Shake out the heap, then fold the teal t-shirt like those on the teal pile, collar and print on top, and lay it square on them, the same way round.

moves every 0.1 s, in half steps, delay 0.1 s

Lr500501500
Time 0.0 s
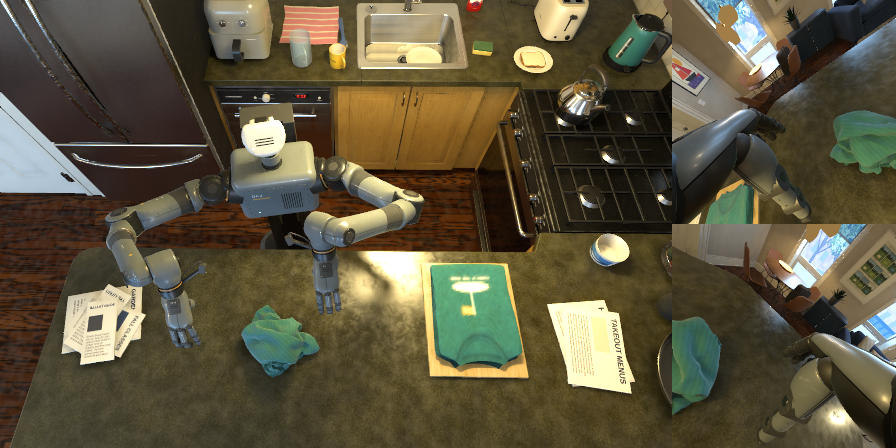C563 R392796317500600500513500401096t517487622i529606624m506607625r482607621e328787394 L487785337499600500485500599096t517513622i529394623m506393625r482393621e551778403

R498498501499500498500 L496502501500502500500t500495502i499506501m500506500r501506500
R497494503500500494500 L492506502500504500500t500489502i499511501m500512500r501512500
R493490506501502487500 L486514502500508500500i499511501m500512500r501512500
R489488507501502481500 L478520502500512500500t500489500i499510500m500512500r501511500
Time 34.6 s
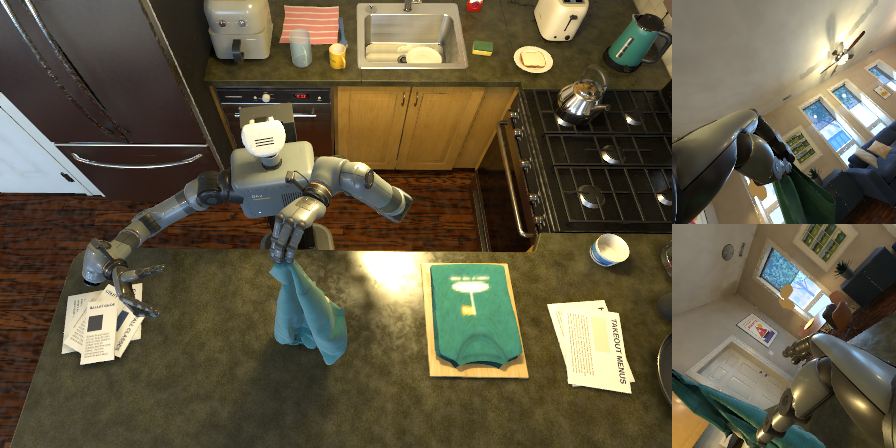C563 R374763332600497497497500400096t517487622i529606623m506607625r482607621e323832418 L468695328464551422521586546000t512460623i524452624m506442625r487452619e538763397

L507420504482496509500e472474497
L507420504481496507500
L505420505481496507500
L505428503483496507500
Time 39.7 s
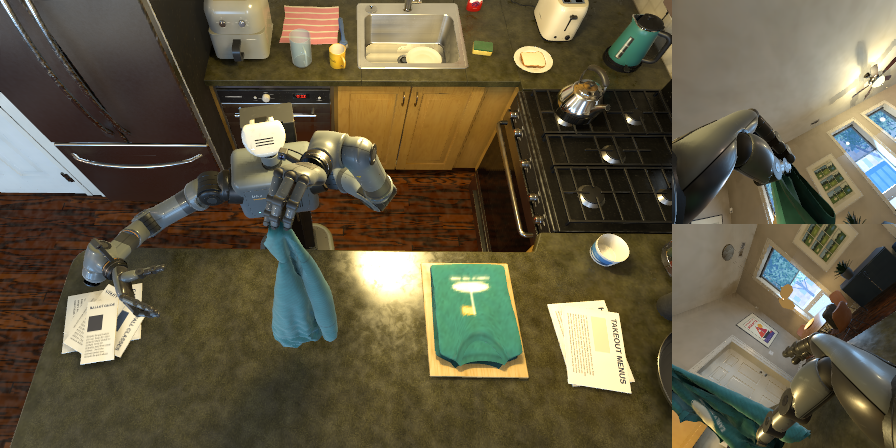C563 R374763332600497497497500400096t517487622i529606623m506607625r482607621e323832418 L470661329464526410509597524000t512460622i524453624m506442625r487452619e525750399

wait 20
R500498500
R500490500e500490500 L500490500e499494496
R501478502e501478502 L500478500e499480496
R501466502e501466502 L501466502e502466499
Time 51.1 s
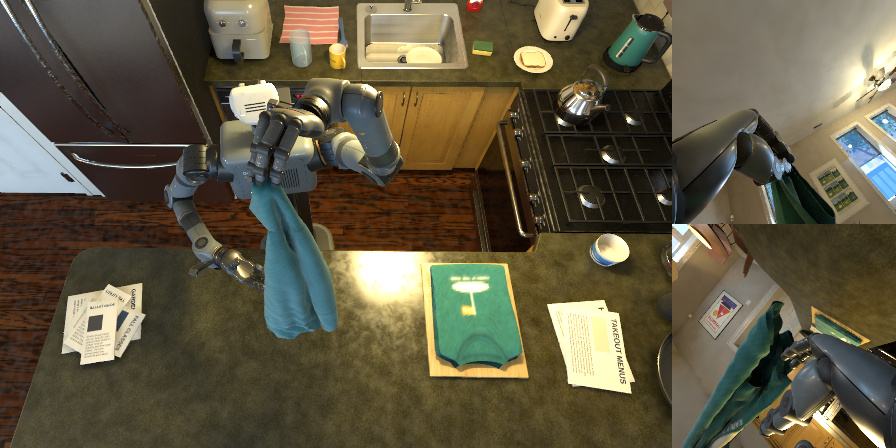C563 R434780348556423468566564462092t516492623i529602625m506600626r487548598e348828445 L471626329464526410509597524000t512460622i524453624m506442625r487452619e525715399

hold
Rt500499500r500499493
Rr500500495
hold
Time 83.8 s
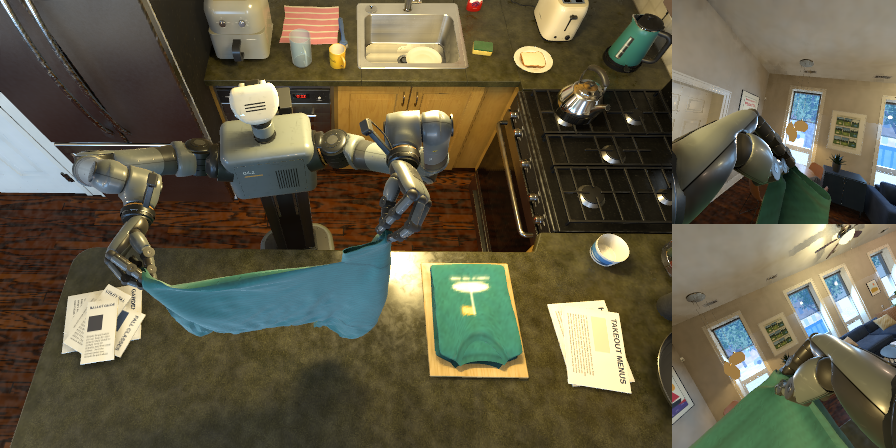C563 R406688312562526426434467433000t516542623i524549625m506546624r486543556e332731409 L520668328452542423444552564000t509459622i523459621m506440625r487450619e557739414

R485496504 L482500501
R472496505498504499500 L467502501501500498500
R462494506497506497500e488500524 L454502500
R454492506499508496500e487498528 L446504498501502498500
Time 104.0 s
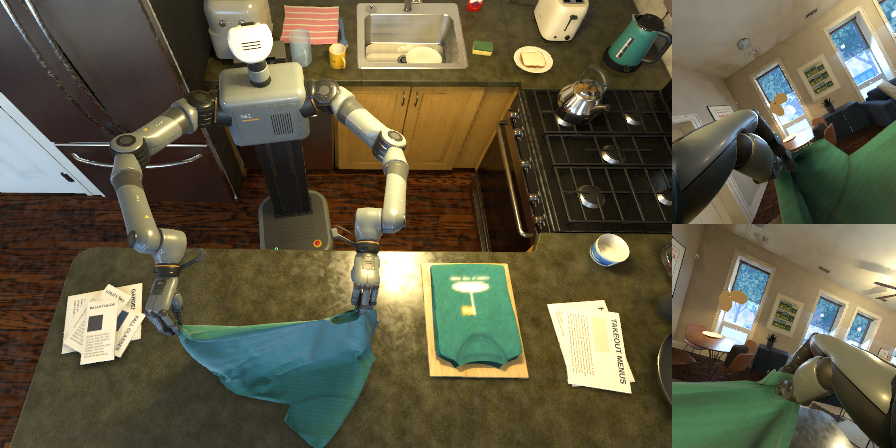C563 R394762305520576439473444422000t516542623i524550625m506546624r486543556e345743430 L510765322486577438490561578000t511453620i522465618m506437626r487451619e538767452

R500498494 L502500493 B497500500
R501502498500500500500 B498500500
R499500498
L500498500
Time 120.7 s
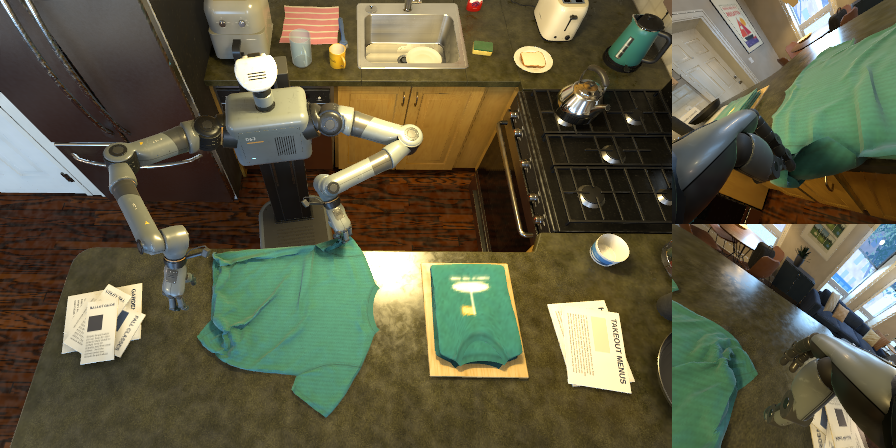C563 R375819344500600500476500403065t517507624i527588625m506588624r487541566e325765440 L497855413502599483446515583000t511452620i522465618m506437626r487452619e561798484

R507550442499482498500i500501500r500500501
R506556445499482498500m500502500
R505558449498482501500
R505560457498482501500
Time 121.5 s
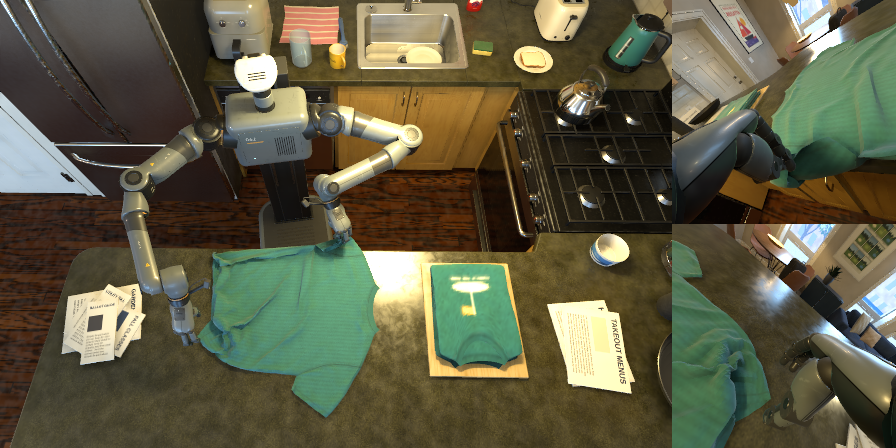C563 R377845324500600501501501400067t517505624i527589625m506588625r487541567e335779426 L497855413502599483446515583000t511452620i522465618m506437626r487452619e561798484

R503558487498494499500
R502546491
R501530496498498501500
R499514498
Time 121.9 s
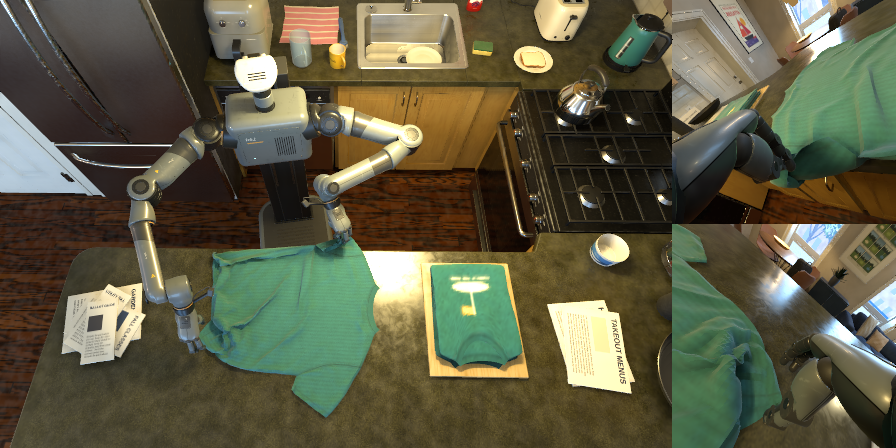C563 R377856322500600500505500400067t517505624i527589625m506588625r487541567e338786423 L497855412502599483446515583000t511452620i522465618m506437626r487452619e561798484

R500504500
hold
hold
R504514501
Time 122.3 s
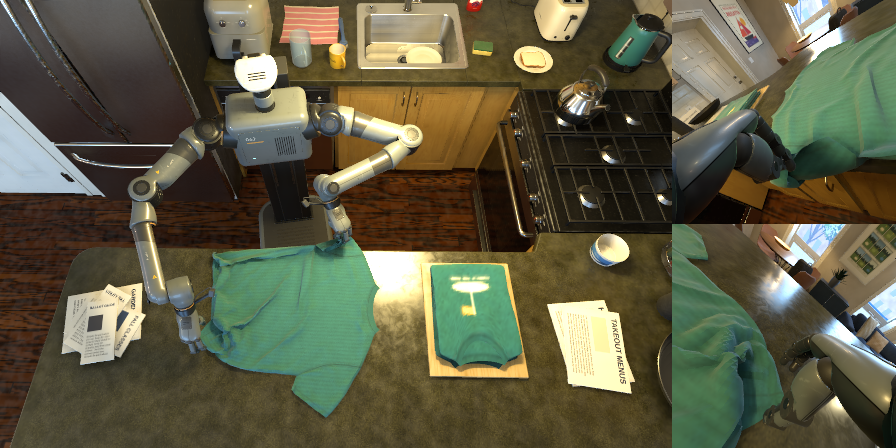C563 R377858322500600500505500400067t517505624i527589625m506588625r487541567e339787423 L497855413502599483446515583000t511452620i522465618m506437626r487452619e561798484

R511526501
R509520502
hold
hold
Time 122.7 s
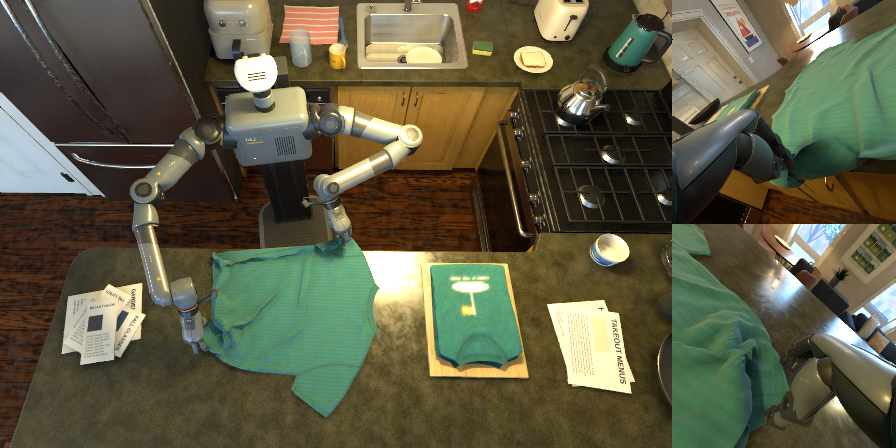C563 R379861322500600500505500400067t517505624i527589625m506588625r487541567e340789422 L497855412502599483446515583000t511452620i522465618m506437626r487452619e561798484

hold
R500502500
R500508500
R500512500
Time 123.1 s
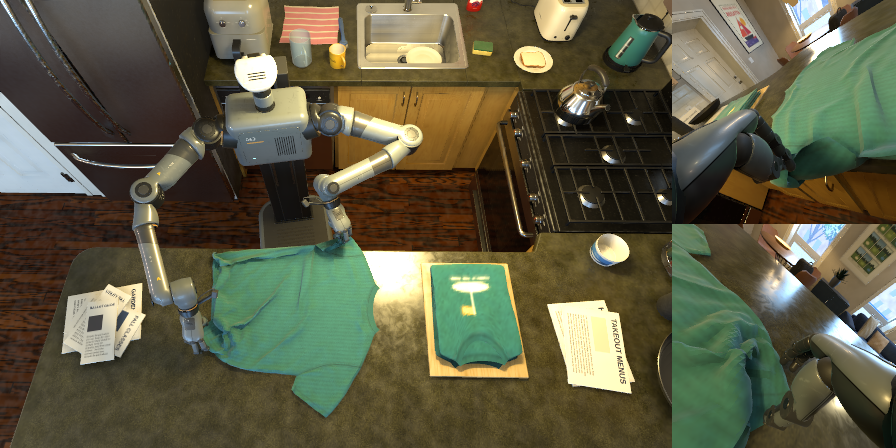C563 R379862322500600500505500400067t517505624i527589625m506588625r487541567e340789422 L497855413502599483446515583000t511452620i522465618m506437626r487452619e561798484

R500510500
R500510500
R500510500
R500510500
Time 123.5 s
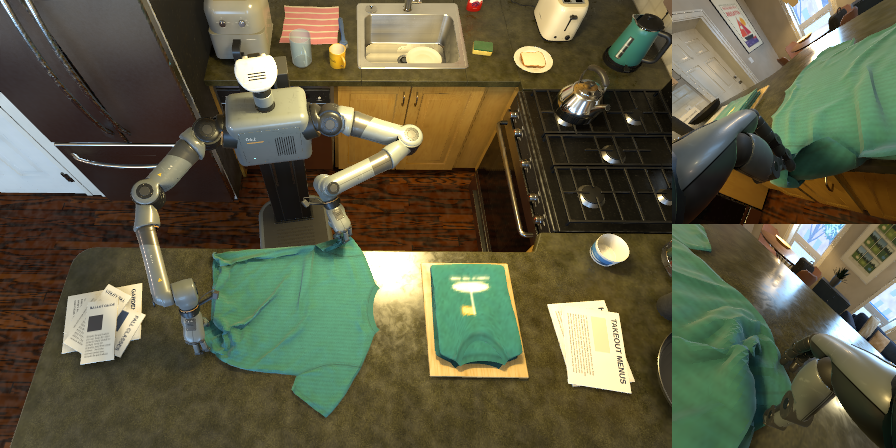C563 R379864322500600500505500400068t517505624i527589625m506588625r487541567e340790422 L497855413502599483446515583000t511452620i522465618m506437626r487452619e561798484

R500512500
R500500500
Rm500501500
Rt500501500 L499500498
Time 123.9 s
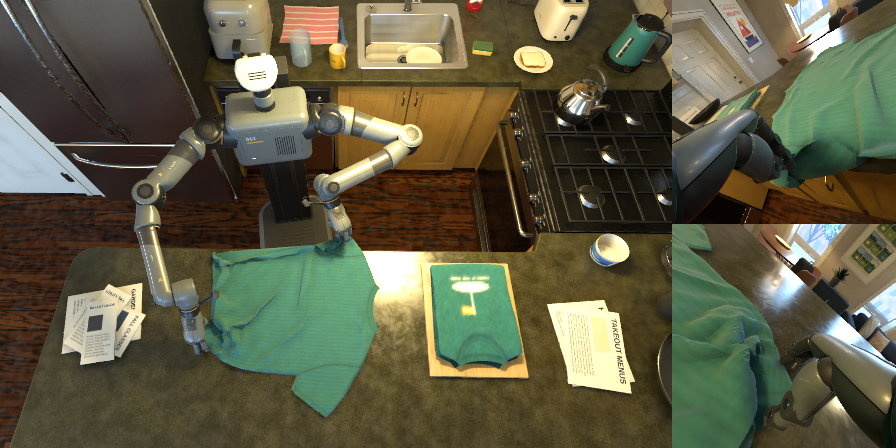C563 R379864322500600500505500400068t517504624i527589625m506588624r487541567e341790422 L497855413502599483446515583000t511452620i522465618m506437626r487452619e561798484

hold
hold
hold
hold
R500502500
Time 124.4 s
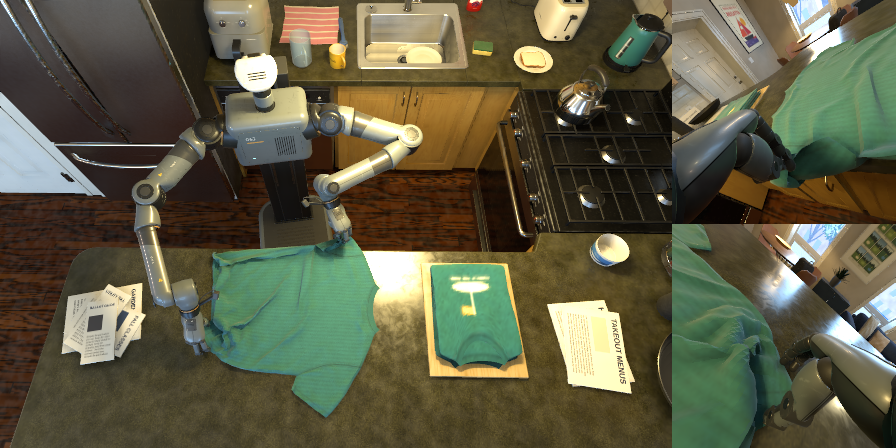C563 R379865322500600500505500400068t517505624i527589625m506589624r487541567e340790422 L497855413502599483446515583000t511452620i522465618m506437626r487452619e561798484

R500504500
R500506500
hold
R500506500502500499500
hold
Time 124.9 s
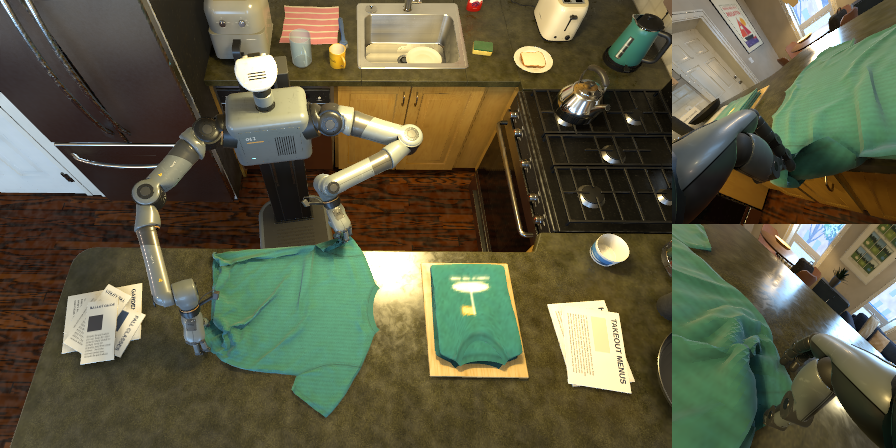C563 R379865322500600500505500400068t516505624i527589625m506589624r487541567e341791422 L497855413502599483446515583000t511452620i522465618m506437626r487452619e561798484

hold
Rt500503500i500496500m500496500
R500508500t500504500m500495500
Ri500495500m500495500
R499508502t500504500i500495500m500495500
Rt500504500i500495500m500495500
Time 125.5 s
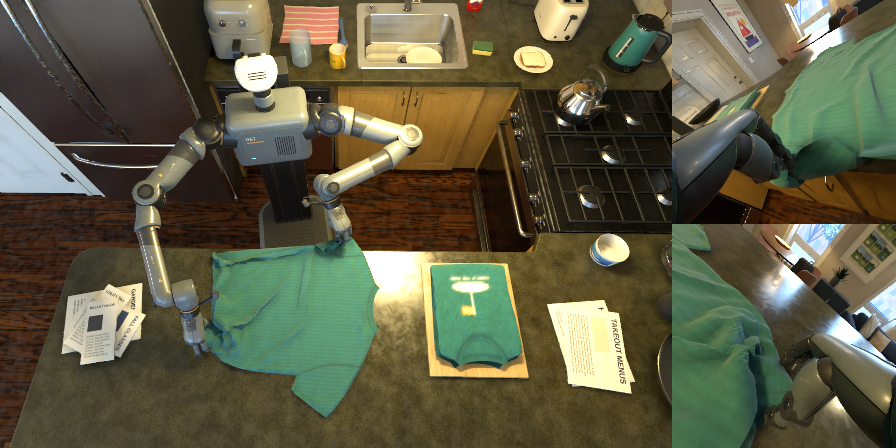C563 R379865321500600500505500400063t516506624i527586625m506585624r487541567e341791422 L497855413502599483446515583000t511452620i522465618m506437626r487452619e561798484

R499510502t501504500i500495500m500495500
Rt500504500i500495500m500495500
Rt500505500i500495500m500495500
Ri500495500m500495500
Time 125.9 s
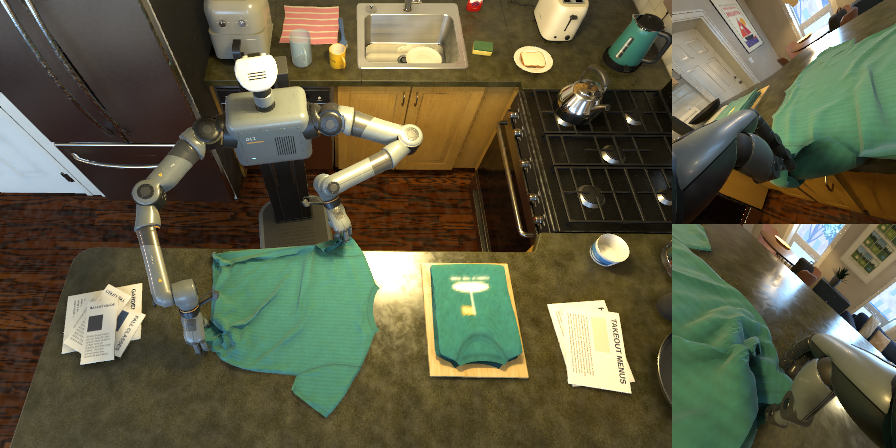C563 R379865322500600500505500400055t516509624i527582625m506579624r487541567e341791422 L497855413502599483446515583000t511452620i522465618m506437626r487452619e561798484

Rt501505500i500495500m500495500
Rt501505500i500495500m500495500
Rt500505500i500495500m500495500
Rt500505500i500495500m500495500
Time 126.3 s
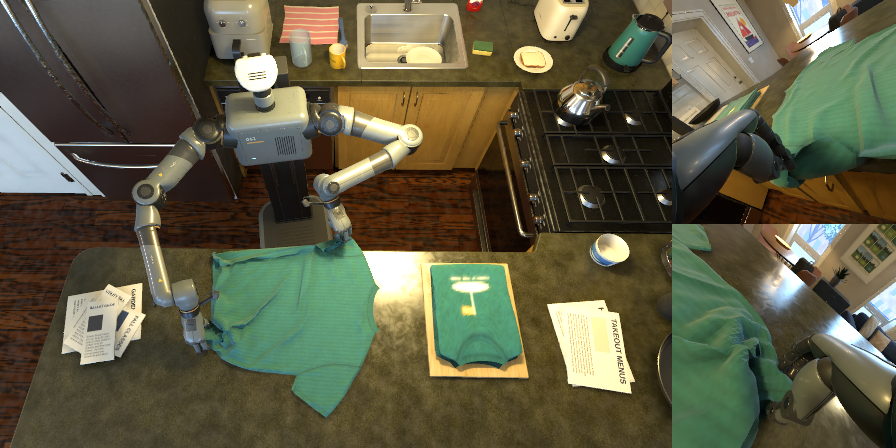C563 R379865322500600500505500400046t517512624i526577625m506573624r487541567e341791422 L498855413502599483446515583000t511452620i522465618m506437626r487452619e561798484

Rt500505500i500495500m500495500
Rt500505500i500495500m500495500
Rt500505500i500495500m500495500
Rt500506500i500495500m500495500
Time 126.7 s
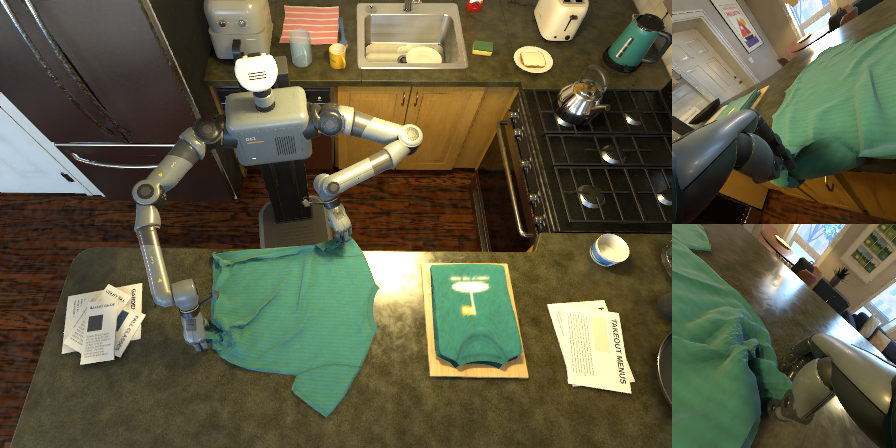C563 R379865322500600500505500400037t516516624i526572625m506566625r487541567e341791422 L498855413502599483446515583000t511452620i522465618m506437626r487452619e561798484

Ri500495500m500495500
R498510501500500500500t501506500i500495500m500495500
Rt501506500i500495500m500495500
Rt501506500i500495500m500495500
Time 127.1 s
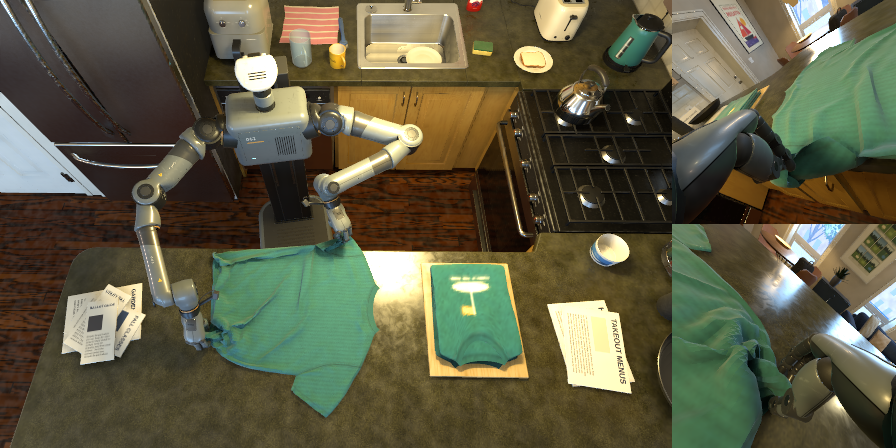C563 R379865322501600500505500400027t516520624i525567625m506560625r487541567e341791422 L498855413502599483446515583000t511452620i522465618m506437626r487452619e561798484

Rt500507500i500495500m500495500
Rt500507500i500495500m500495500
Rt500507500i499495500m500495500
Rt500507500i499494500m500495500
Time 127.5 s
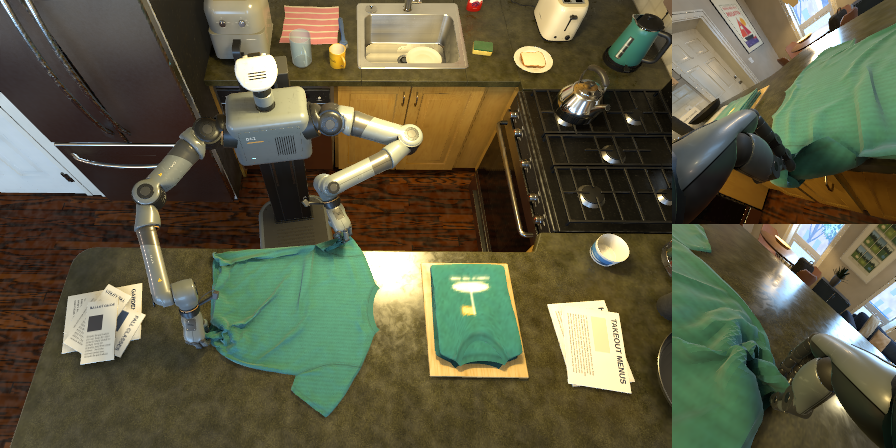C563 R379865322501600500505500400015t516526624i525561625m506554625r487541567e340791422 L498854413502599483446515583000t511452620i522465618m506437626r487452619e561798484

Rt500507500i499494500m500495500
Rt500508499i499494499
Rt501509499i499493499
Rt501503499i499494499
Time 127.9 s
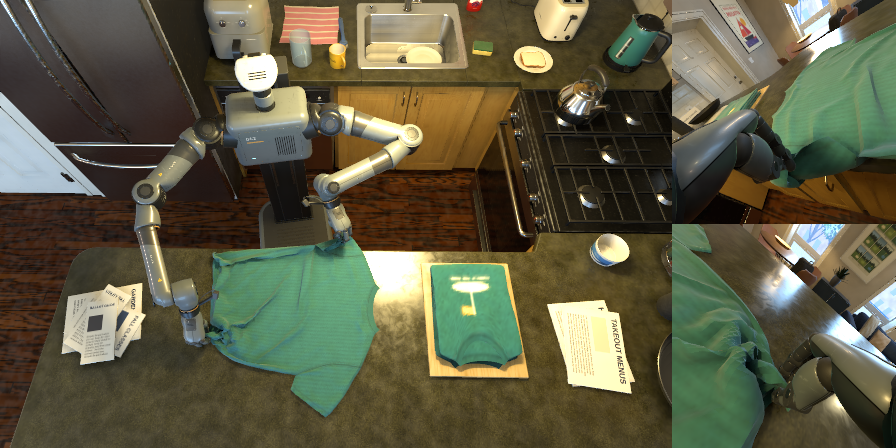C563 R379864322501600500505500400004t516531624i524555625m506549626r487541567e340791422 L498854413502599483446515583000t511452620i522465618m506437626r487452619e561798484

Ri499494499
Rt501512497i500496498m500495497r500500499
Rt503526491i499490495m500489493r500500497
Rt505539483i499484492m500483489
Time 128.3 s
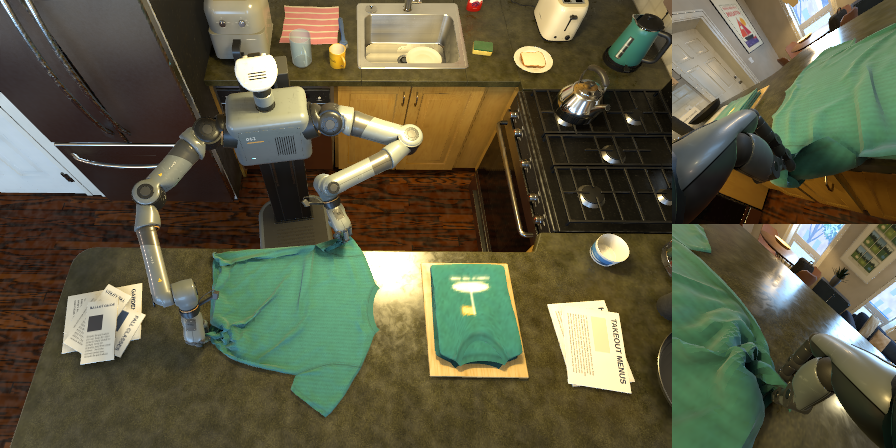C563 R379865322501600500505500400002t516531624i524551625m506549625r487541567e341791422 L498855413502599483446515583000t511452620i522465618m506437626r487452619e561798484

Rt507543477i498480489m500479486r500500497
Rr500500497
Rt507542478r500500497
Ri498480490r500500497
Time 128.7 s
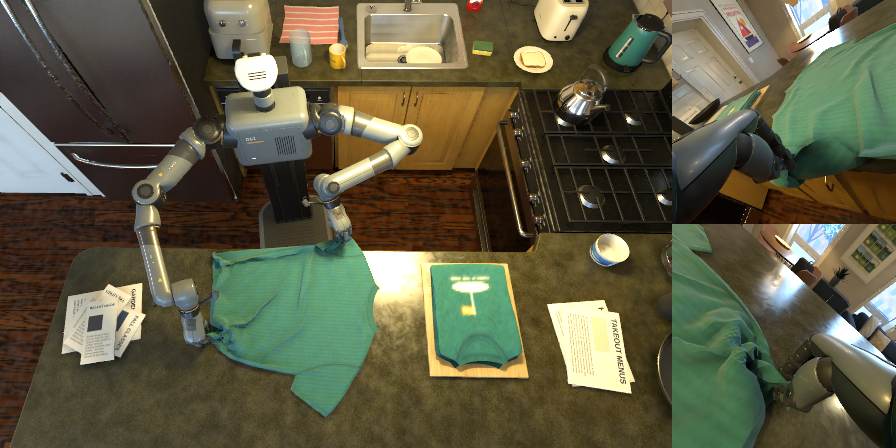C563 R379865322501600500505500400000t516534624i524552624m506549625r487541563e340791422 L497854413502599483446515583000t511452620i522465618m506437626r487452619e561798484

Ri498479490r500500497
hold
Rr500501497
hold
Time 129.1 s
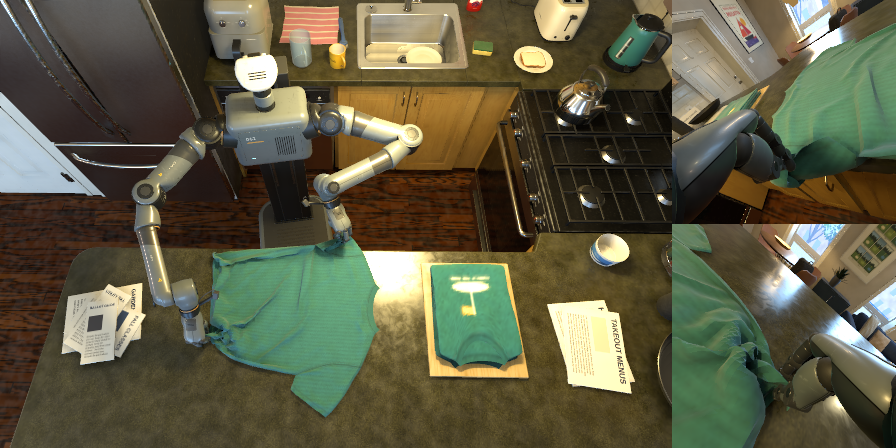C563 R379865322501600500505500400000t516534624i524551625m506549625r487541559e340791422 L498854413502599483446515583000t511452620i522465618m506437626r487452619e561798484

R499500498
R496498499i498479489r500501499
R491490498498502501500
R489476497496504501500
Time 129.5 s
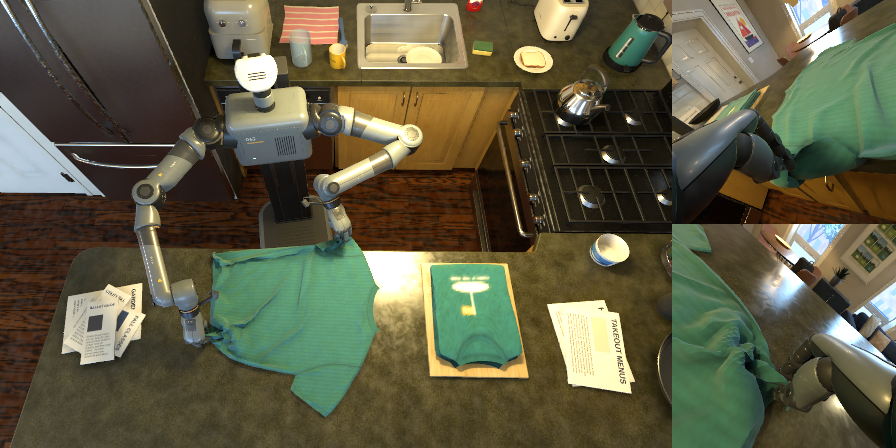C563 R379864322500600500505500400000t516534624i524551625m506549625r487542557e340790422 L497855413502599483446515583000t511452620i522465618m506437626r487452619e561798484

R486462495494504500500
R485456492494504500500
R482456488494504500500
R479458485494504500500
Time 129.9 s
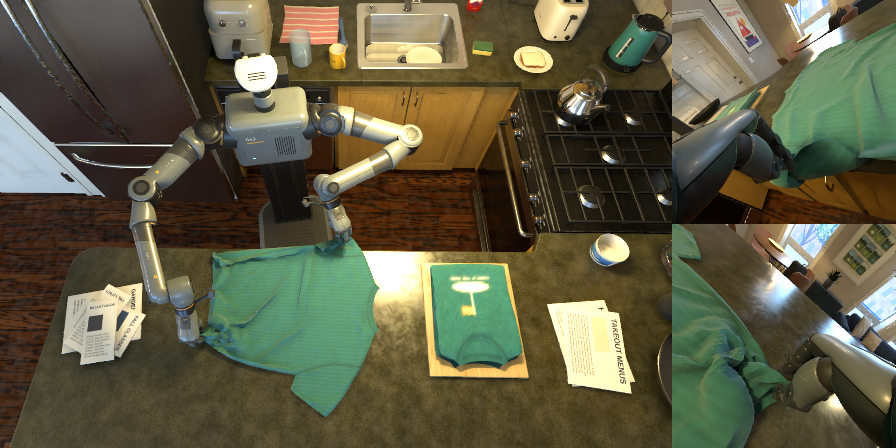C563 R376857320500600496502496400000t516534624i524551625m506549625r486543557e338787424 L497854413502599483446515583000t511452620i522465618m506437626r487452619e561798484

R481460482492506500500
R480460479490506501500
R480462472488506501500
R478464465488508501500
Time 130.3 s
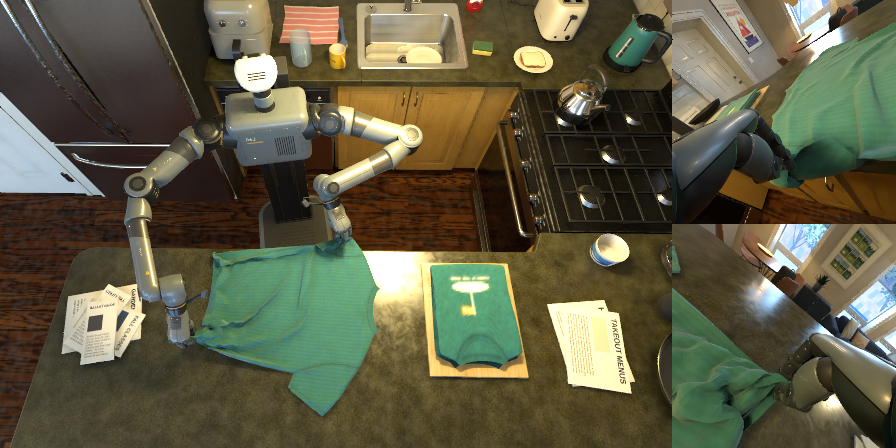C563 R371848316500599490498490401000t516534624i524551625m506549625r486543557e337784425 L497855412502599483446515583000t511452620i522465618m506437626r487452619e561798484

R481466460488508501500
R483470459486506502500
R485478459486506502500
R489486459485508500500
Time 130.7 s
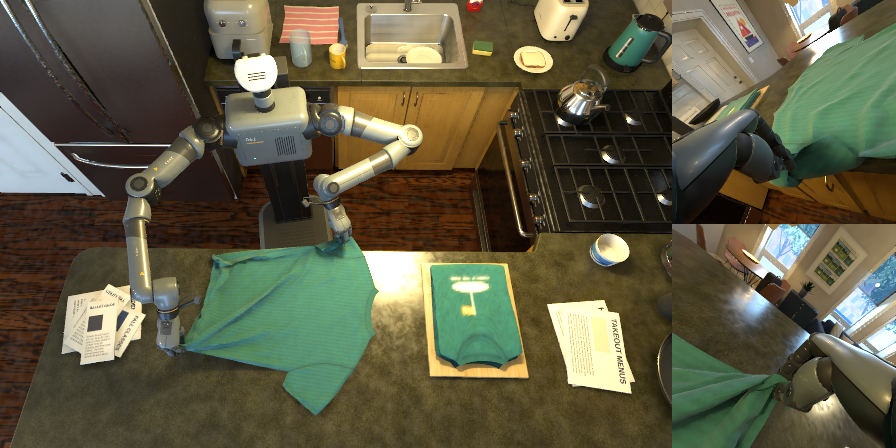C563 R367841308498598480493480402000t516534624i524551625m506549625r486543557e339783423 L497855412502599483446515583000t511452620i522465618m506437626r487452619e561798484

R494496462485508500500
R496508462486508502500
R496518462486508502500
R498528461486508502500
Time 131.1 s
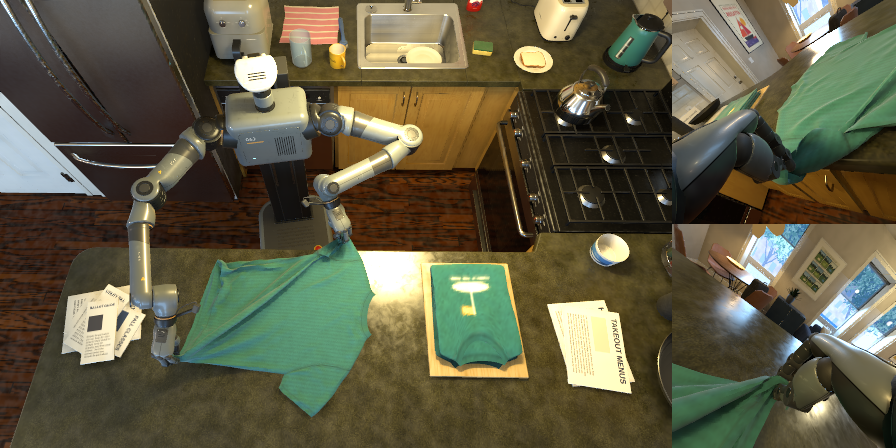C563 R365840298496596471488470405000t516534624i524551625m506549625r486543557e344785419 L497855413502599483446515583000t511452620i522465618m506437626r487452619e561798483

R498536463488510503500t507542478
R501538466488508503500 Lm500519492
R502534470488506501500
R501528479492504500500
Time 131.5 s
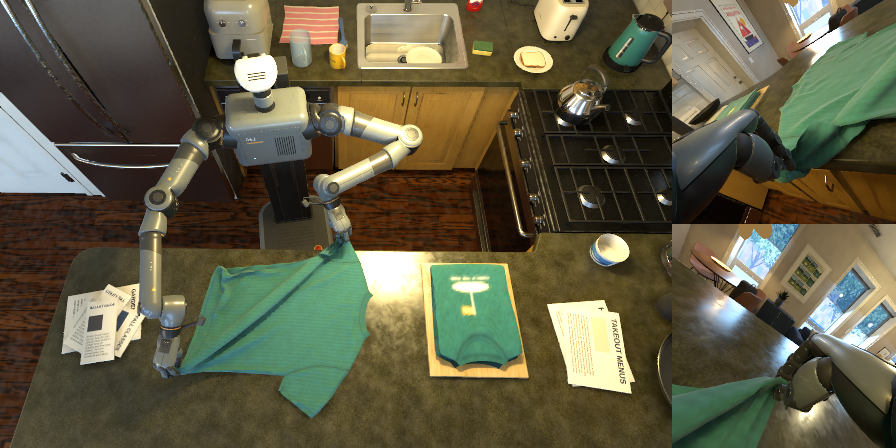C563 R365847290493592463483462409000t516534624i524551625m506549625r486543557e354790414 L497855412502599483446515583000t511452620i522465618m506436627r487452619e561798483

R501520487494504502500 Lt510472483
R500510494
hold
hold
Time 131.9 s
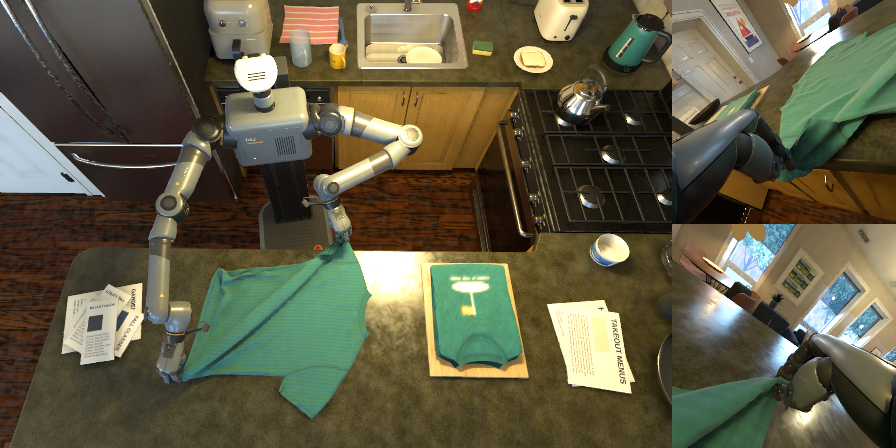C563 R365852287491591459481458411000t516534624i524551625m506549625r486543557e361794412 L497855412502599483446515583000t511452620i522465618m506436627r487452619e561798483

hold
hold
R501504502
R501510504502500499500
R502518508506500498500
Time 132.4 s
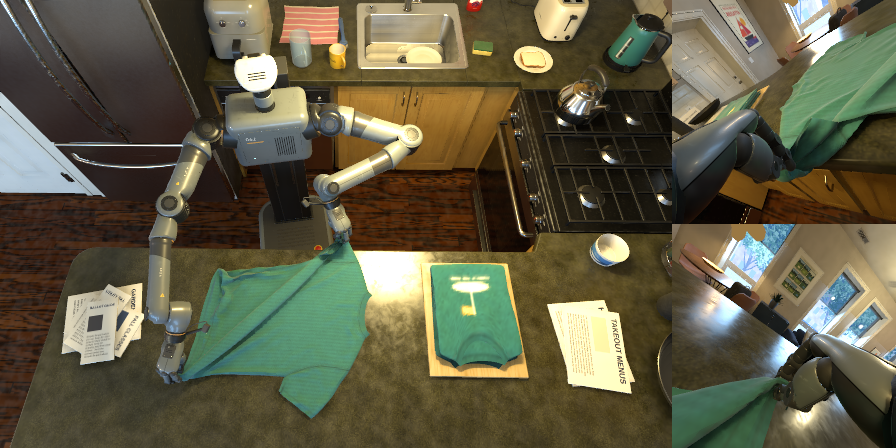C563 R365852287491591459481458411000t516534624i524551625m506549625r486543557e361794412 L497855412502599483446515583000t511452620i522465618m506436627r487452619e561798484

R503522512508500498500
R503524512508500498500
R503524512508500498500
R505520509506500498500
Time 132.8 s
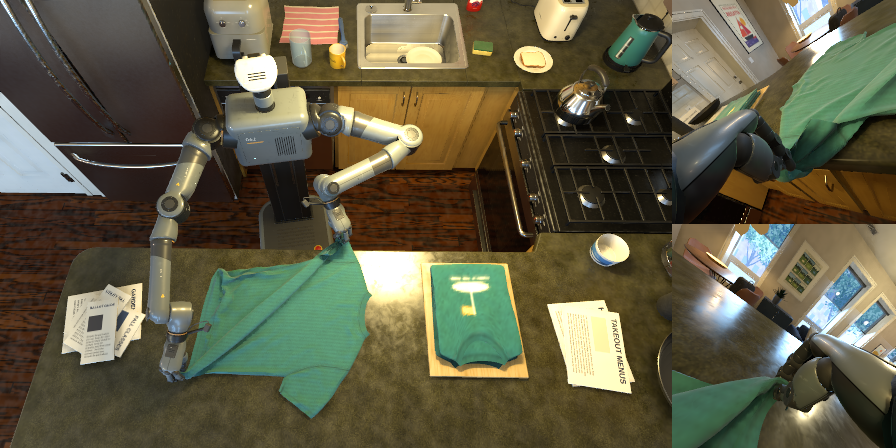C563 R365856289492593463481462409000t516534624i524551625m506549625r486543557e361796413 L497855412502599483446515583000t511452620i522465618m506436627r487452619e561798484

R504514507504500499500
hold
hold
hold
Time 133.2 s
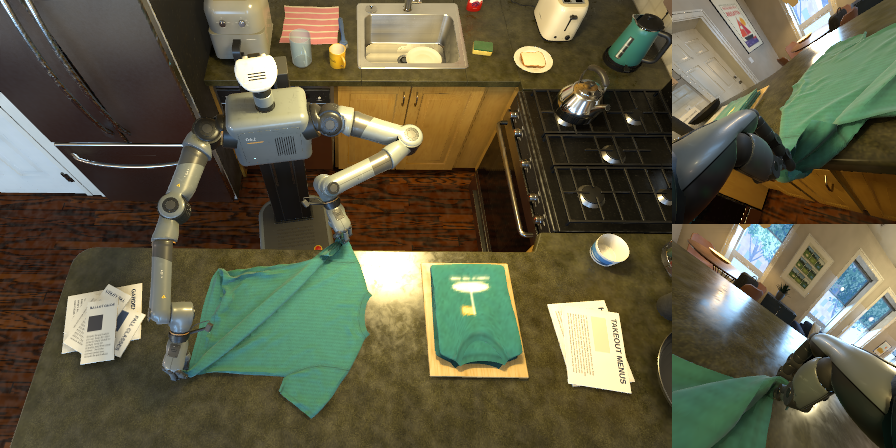C563 R366860291493594466480466408000t516534624i524551625m506549625r486543557e361797413 L497855412502599483446515583000t511452620i522465618m506436627r487452619e561798484

Rt506538482i499483492m500483489r500500501
Rt503518493i500499498m500499496r500499504
Rt501493499i502517500m500518500r500500506
R500500500t501483500i502521500m500521499r500498508
Rt501479500i502521499m500523499r500498506
Rt500488501i501511500m500512500r500499504
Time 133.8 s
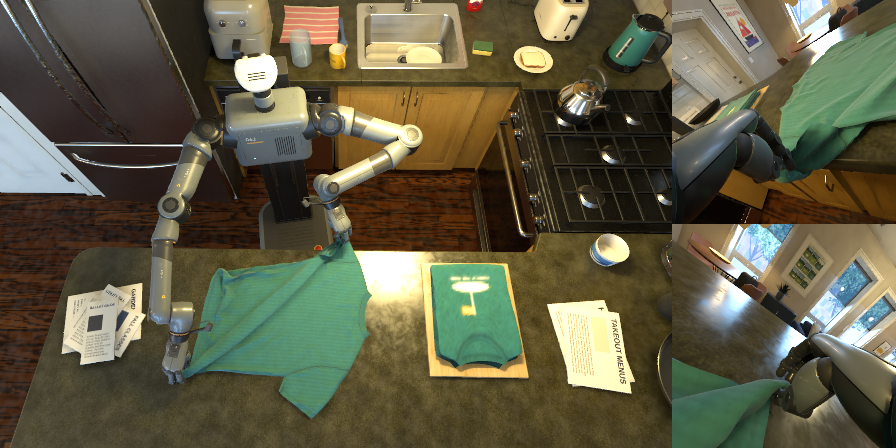C563 R366860291493594466480466408026t517525623i525568625m506568625r487541564e361797413 L497855412502599483446515583000t511452620i522465618m506436627r487452619e561798484

Rt500497500i500504500m500504500
hold
Ri500499500
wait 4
R493476506502500499500
